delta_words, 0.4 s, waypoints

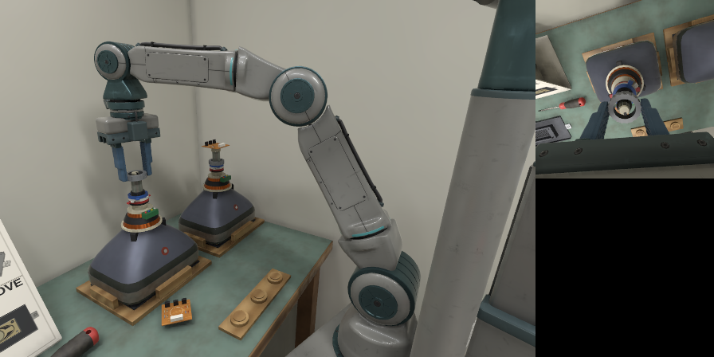R -284 214 628, 0 100 0, 64 0 77, 45. Camera 1247, 1 33 94, 100 -2 0

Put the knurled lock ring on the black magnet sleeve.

R down 19 tipaway 0 close 8
